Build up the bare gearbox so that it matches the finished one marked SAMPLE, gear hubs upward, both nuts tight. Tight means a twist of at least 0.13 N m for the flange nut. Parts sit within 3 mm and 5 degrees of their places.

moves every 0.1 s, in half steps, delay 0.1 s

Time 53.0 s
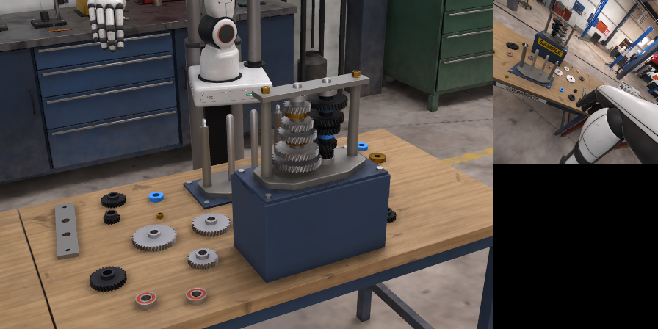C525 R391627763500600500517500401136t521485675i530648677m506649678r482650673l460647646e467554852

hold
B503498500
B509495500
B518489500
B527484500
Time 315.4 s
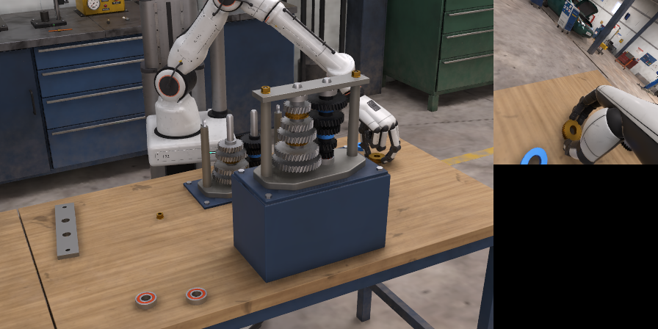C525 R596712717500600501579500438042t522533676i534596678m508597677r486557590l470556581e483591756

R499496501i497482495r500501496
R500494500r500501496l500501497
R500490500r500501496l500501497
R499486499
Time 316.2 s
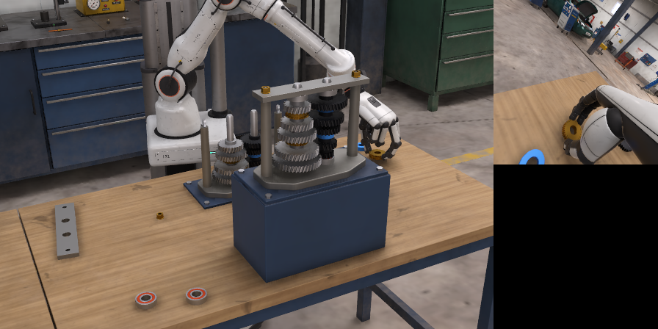C525 R596708717501600500578500438042t521533676i534596678m509597678r486558581l469558573e481590756

R484426497
R474420493499500501500r500502499
R464418489
R457422486
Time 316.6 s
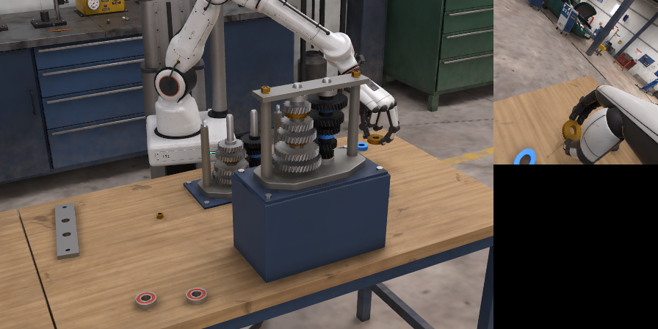C525 R593694716501600500578499438042t521533676i534596678m509597678r486560580l469559573e473585758

R449426485
R445428484
R442428484
R442428484501498501500
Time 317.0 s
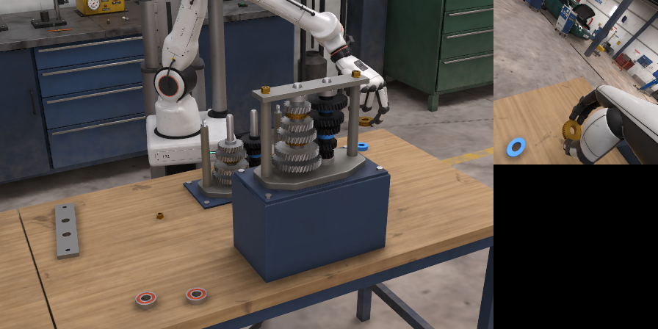C525 R583678713501600499578499438042t521533676i534596678m509597678r486561580l469559572e460580760

R439432481
R435436477500496503500
R428444476500494503500
R425450476501494501500
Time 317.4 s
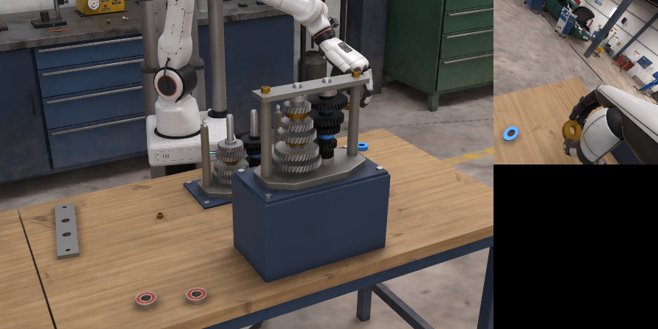C525 R570663708501600500580499440042t521533676i534596678m509597678r486561580l469559572e446577764

R422456474501494501500
R420462472500494503500
R417468470500494503500
R416468468499492501500
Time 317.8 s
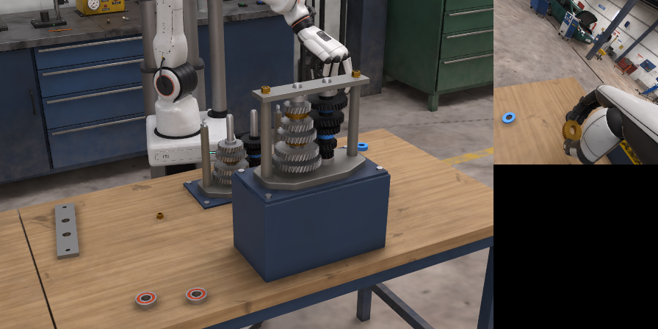C525 R553654703501600500582499443042t521533676i534596678m509597678r486561580l469559572e434576769

R416474468500492503500
R416480468500492503500
R416486466500492503500
R414488464500492503500
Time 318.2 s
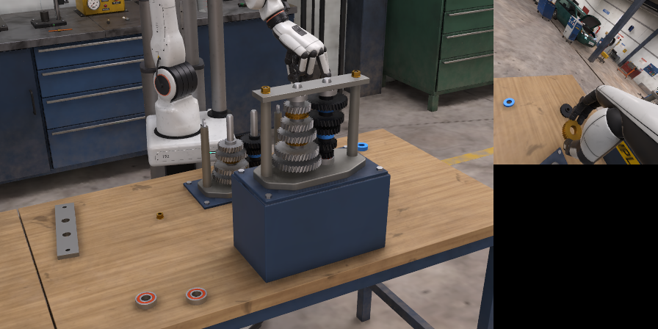C525 R535648696501600499586498449042t521533676i534596678m509597678r486561580l469559572e425576776

R413492463500494503500
R416496463500494503500
R416500463500492503500
R414500461500494503500
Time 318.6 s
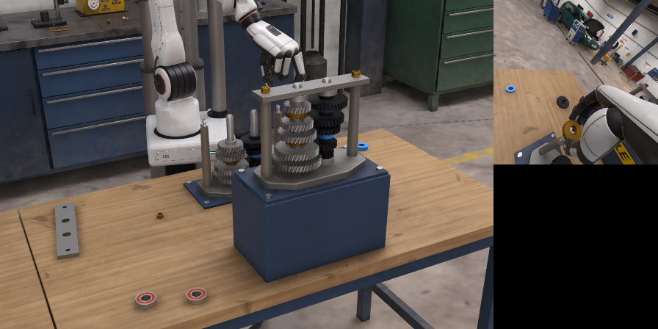C525 R517646689501600499589498454042t521533676i534596678m509597678r486561580l469559572e423577783

R416498463500494503500
R416500463500494503500
R418504463500496503500
R424506465502496504500
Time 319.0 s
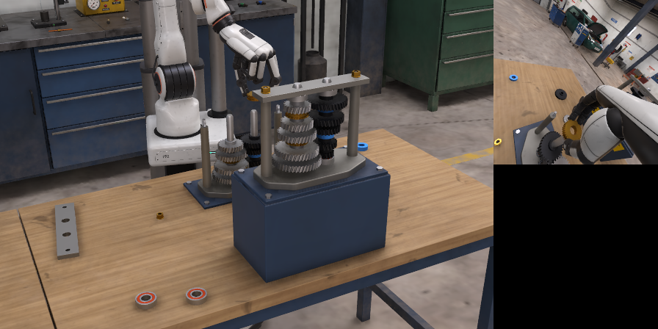C525 R499646681502600499591498458042t521533676i534596678m509597678r486561580l469559572e427578787

R434510471
R448516478
R464522484
R480524490
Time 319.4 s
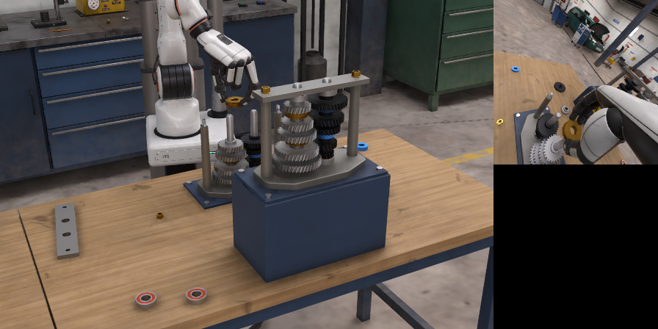C525 R485648675501600499592499460042t521533676i534596678m509597678r486561580l469559572e430577785

R491518498
hold
R497500500
hold
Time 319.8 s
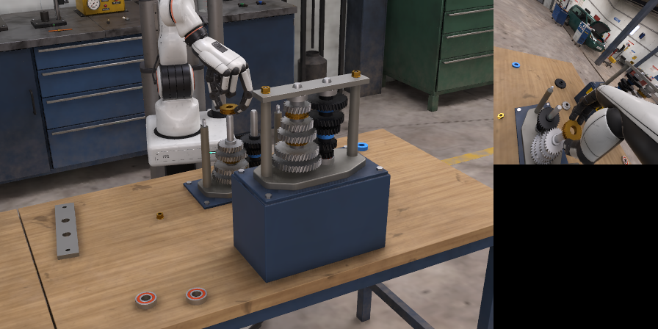C525 R482652673500600500592500460042t521533676i534596678m509597678r486561580l469559572e431577784

hold
R499500501
R500506500
R500510500501500499500
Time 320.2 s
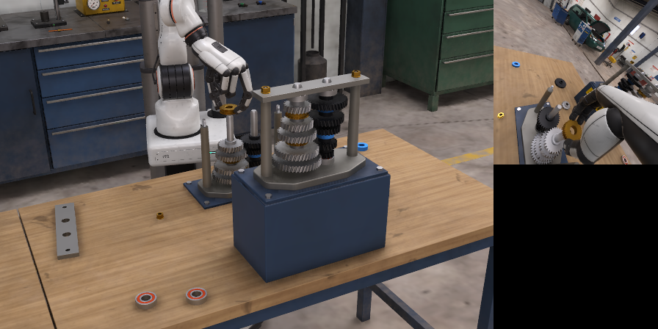C525 R482653673500600499592500460042t521533676i534596678m509597678r486561580l469559572e431577784

R500510500
R497508500
R499506501
R499508501
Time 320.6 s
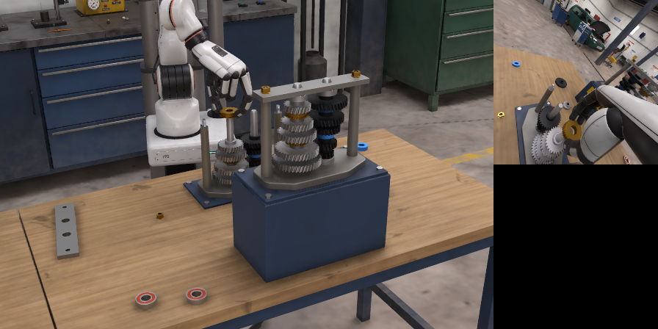C525 R482655673500600500592500460042t521533676i534596678m509597678r486561580l469559572e431577783

R499508501
R497508500
R497508500
R499508499
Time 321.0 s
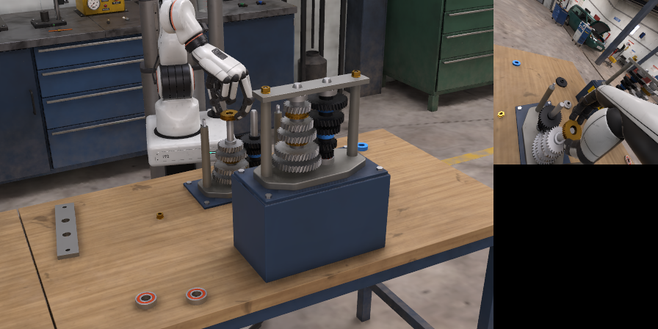C525 R482657673501600500592500460042t521533676i534596678m509597678r486561580l469559572e431577783

R499508499t504537489m499481493
R500508500
R499508501
R497508500
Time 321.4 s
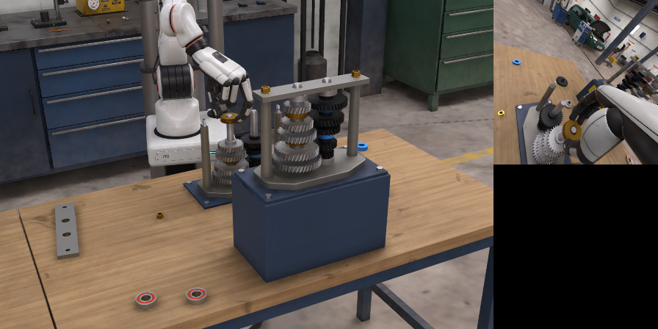C525 R482660673500600500592500460042t522533676i534596678m509597678r486561580l469559572e431577782

R497508500
R499508501
R500510500
R499510499
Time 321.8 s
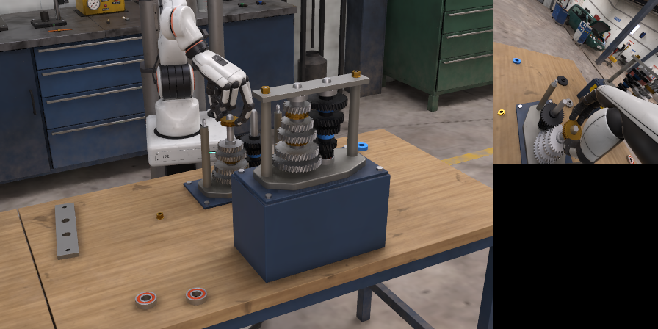C525 R482662673501600500592500460042t522533676i534596678m509597678r486561580l469559572e432577782

R497508500
R497508500
R500510500
R500510500
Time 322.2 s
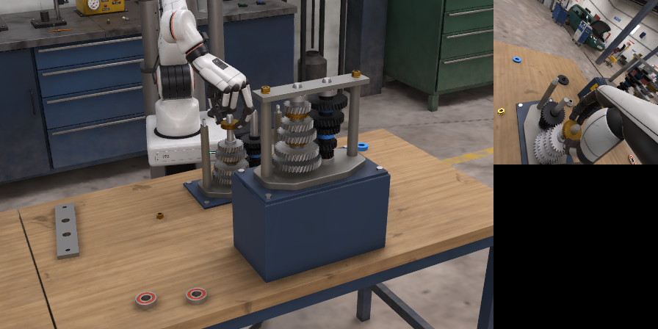C525 R482664673501600500592500460042t522533676i534596678m509597678r486561580l469559572e432576781

R497508500
R497508500t502536489i498483496
R499510499
R499510499
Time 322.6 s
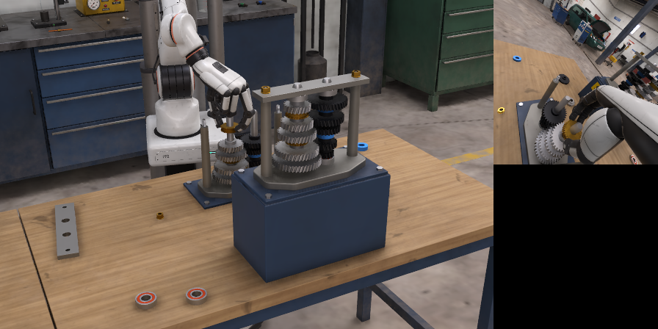C525 R482667673501600500592500460042t522533676i534596678m509597678r486561580l469559572e432576781

R499510501
R499510501
R499510499t502534490i498484495m499483493
R499510499
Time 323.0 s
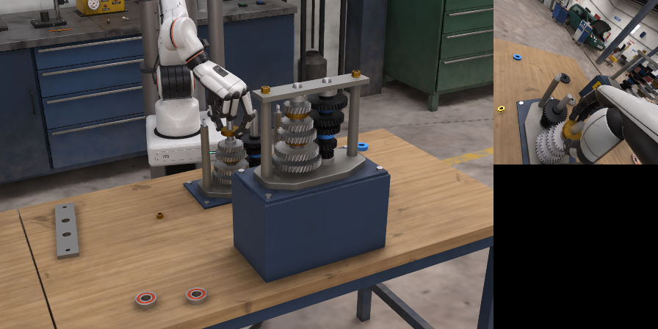C525 R482669673501600500592500460042t522533676i534595678m509597678r486561580l469559572e432576780

R497508500
R497508500
R499510499t502536490
R499510499
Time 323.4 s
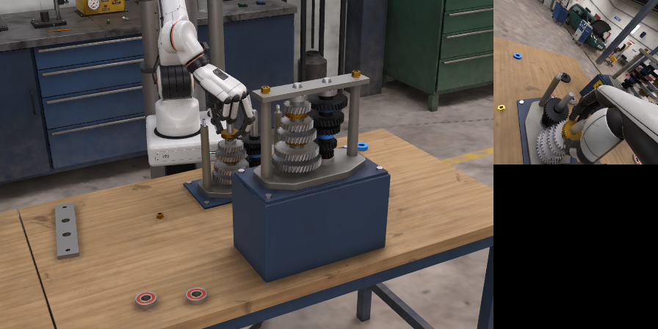C525 R482671673501600500592500460042t522533676i534595678m508597678r486561580l469559572e432576779

R497510500
R497508500
hold
hold
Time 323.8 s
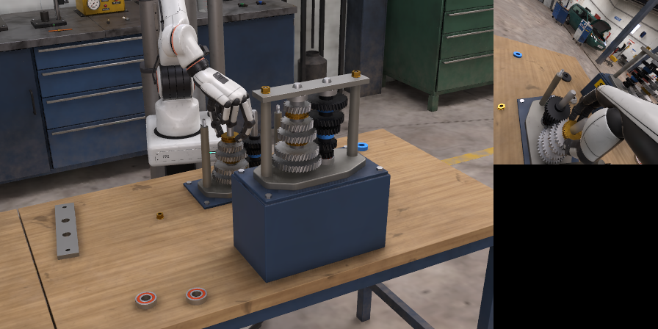C525 R482674673501600500592500460042t522533677i535595678m508597678r486561580l469559572e432576778

R499500499t502531491i498486496m500484494
Rt500514497i499494499m500493498
Rt500499500i500501500m499500500
Ri500501500m500501500
Rt500499500i500502500m500502500
Rt500499500i500502500m500502500
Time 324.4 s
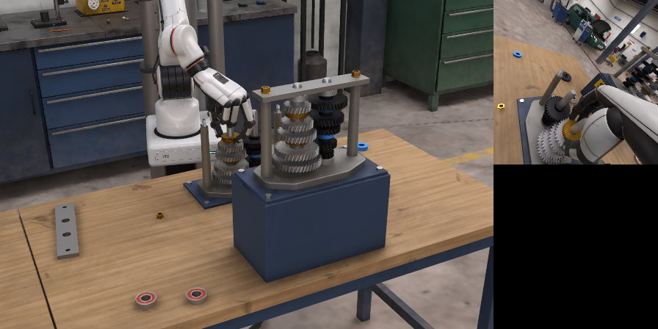C525 R482674673501600500592500460046t522531677i535598678m508599678r486561580l469559572e432576778

Rt500497500i500503500m500503500
R499498501t499492500i499509500m500508500r500497504l500500504
Rt499494500r500496506l500498504
Rt500498500m501504500r500497509l501497508
Rt500501500m501501500r500499507l501499505
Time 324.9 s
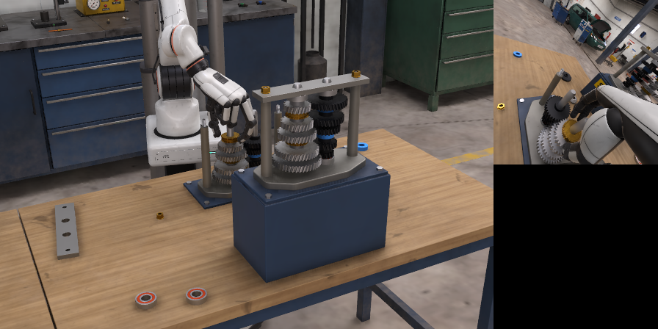C525 R482674673501600500592500460061t521524677i534606678m508607678r486558584l469558576e432576778

Rr500500506l500500504
Rl500500502
R500490500r500500503l500500502
R500478500l501500502
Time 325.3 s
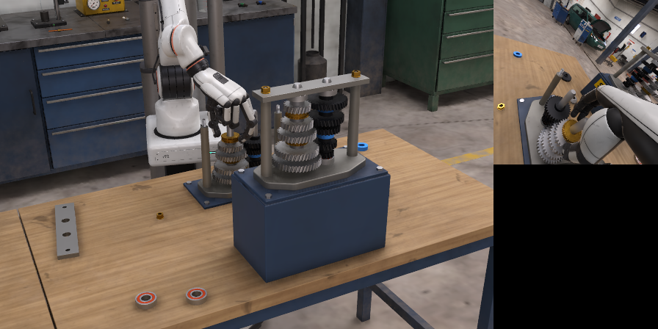C525 R482674673501600500592500460061t521525677i534607678m509607678r486557592l469557582e432576778

R499464501
R499452501l501499501
R497440500l500499501
R497434500l500499501
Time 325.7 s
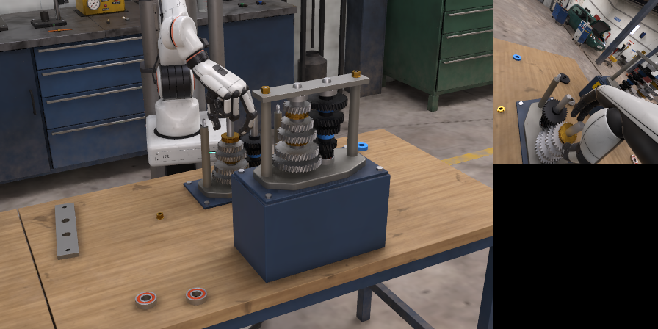C525 R482667673501600500592499460061t521525677i534607678m509607678r486557594l470556584e432576781

R499432501
R499436501
R499454501
hold
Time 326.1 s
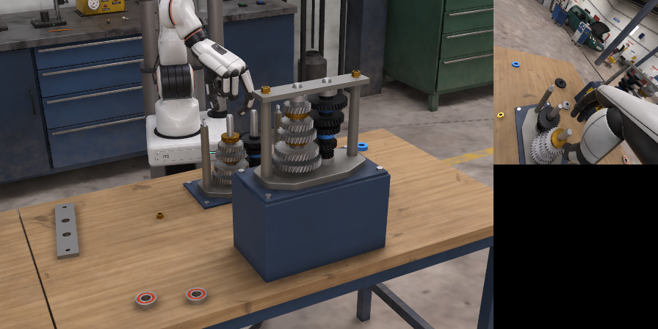C525 R482652673501600500592499460061t521525677i534607678m509607678r486557594l470555585e431577784

hold
hold
hold
R522496511500502500500t500501500
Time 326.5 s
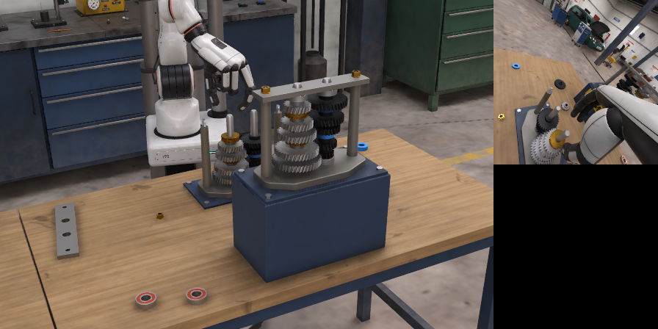C525 R482650673501600500592500460061t521525677i534607678m509607678r486557594l470555585e431577784

R547494525
R565492539500502500500
R572492542499504499500
R578492545499506499500
